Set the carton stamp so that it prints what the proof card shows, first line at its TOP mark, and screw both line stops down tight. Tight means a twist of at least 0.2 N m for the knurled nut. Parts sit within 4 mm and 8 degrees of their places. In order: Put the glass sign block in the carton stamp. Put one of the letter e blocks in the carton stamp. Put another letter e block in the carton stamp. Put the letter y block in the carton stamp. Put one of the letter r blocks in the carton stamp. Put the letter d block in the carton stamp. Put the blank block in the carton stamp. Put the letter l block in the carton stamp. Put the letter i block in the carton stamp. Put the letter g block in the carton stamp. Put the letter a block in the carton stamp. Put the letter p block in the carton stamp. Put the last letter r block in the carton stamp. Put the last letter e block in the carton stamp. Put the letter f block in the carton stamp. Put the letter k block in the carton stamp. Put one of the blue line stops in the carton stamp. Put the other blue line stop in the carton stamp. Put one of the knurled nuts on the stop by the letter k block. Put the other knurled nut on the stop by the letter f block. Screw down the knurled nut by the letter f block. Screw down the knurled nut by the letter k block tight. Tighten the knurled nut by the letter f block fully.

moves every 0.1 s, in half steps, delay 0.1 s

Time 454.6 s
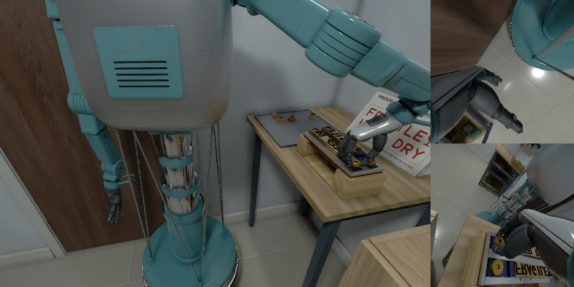C531 R593584372499600500402500521018t515530624i522562626m504564625e556509359 L391674402497557418525421444096t515512623i521394624m504394625e397555420

R499500502500564500500t502512497e473508492
R499500502500566500500 Le500500500
R499500502500566500500e457522494
R500500502500566500500e450534498 Le498500492
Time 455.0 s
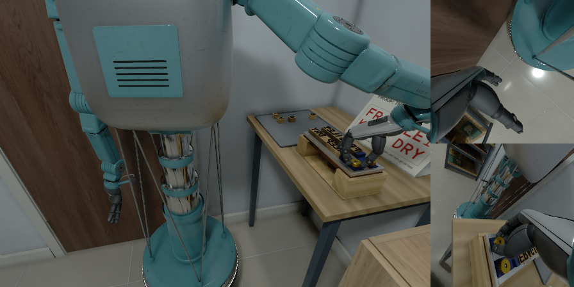C531 R592584373499600500421500561018t515530624i521562626m504563625e550511357 L391674402497557418525421444096t515512623i521394624m504394625e397555421

R500500502500566498500i499492498m501497499
R498502500500566498500
R498500500500566500500
R500500500502566500500e445506494
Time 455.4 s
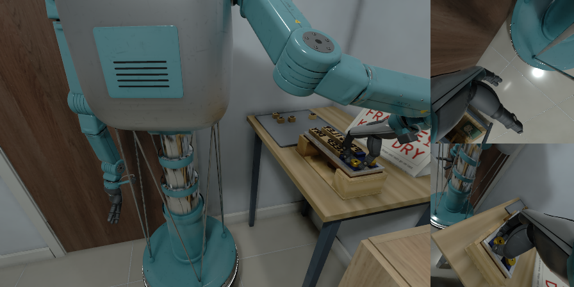C531 R592584373500600499459500591018t515530624i521562626m504563625e539517356 L391674401497557418525421444096t515512623i521394624m504394625e397555420

R500502500502568500500m500496499
R500500500500568500500
R500500500500566500500t501513497i499491497e437500496
R500500500500566500500t501511497i500492497e441482488 Le498500490
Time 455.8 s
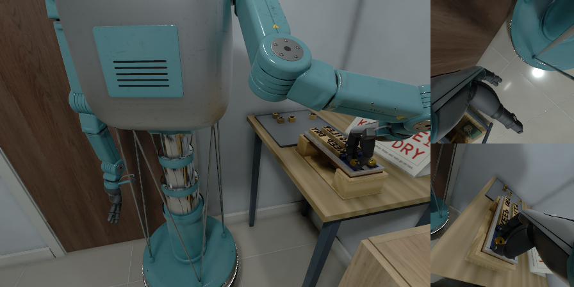C531 R592584373499600500508500600017t515530624i521562626m504563625e527519355 L391674402497557418525421444096t515512623i521394624m504394625e398555421

R500500500500566500500t501512497i500491497
R500500500500566498500t501513496i499490497m500495498e442490500
R500500500500566498500t502515496i499489497m500494498e449476495
R500500500500566500500t502512496i499491497m500495498e461456485
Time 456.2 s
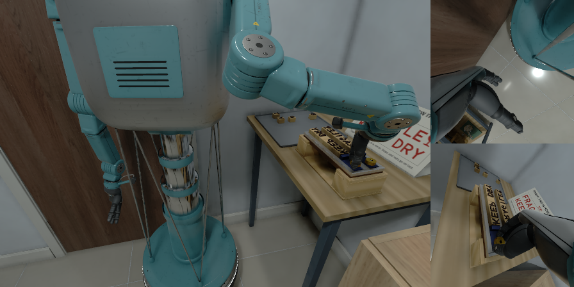C531 R592584373500600500554500584017t515531624i522561626m504564625e514516354 L391674401497557418525421444096t515512623i521394624m504394625e397555420

R500502498500568500500t502514496i499490497m501494498
R500502498500568500500t502515495i499489496e467480498
R498502499500566500500e469494506
R498502499500566500500e469514514 Le498500490
